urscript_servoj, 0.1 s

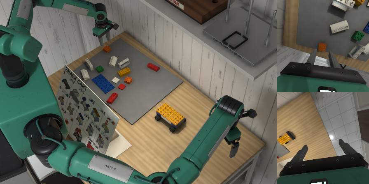R joints 96 55 -93 83 -87 93 -152, 655 -411 322, 0 0 -100, 0 -100 0, 110. L joints 87 71 -116 87 91 -61 -50, 536 556 81, 0 -1 -100, -91 -42 1, 42. Torso joints 727. Base. Camera 117 -1002 1580, 22 59 -78, 90 -42 -6
servoj([1.6816, 0.9605, -1.6224, 1.4458, -1.5141, 1.6165, -2.6566]) # right
rq_move(0) # right
servoj([1.5225, 1.2418, -2.0326, 1.5103, 1.5945, -1.0601, -0.8712]) # left
rq_move(157) # left
set_torso([0.727])
set_base([0.000, 0.000, 0.0000])

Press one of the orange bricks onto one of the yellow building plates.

servoj([1.4901, 1.2242, -2.0350, 1.4859, 1.5941, -1.0262, -0.8753]) # left
set_base([0.000, 0.000, 0.0001])
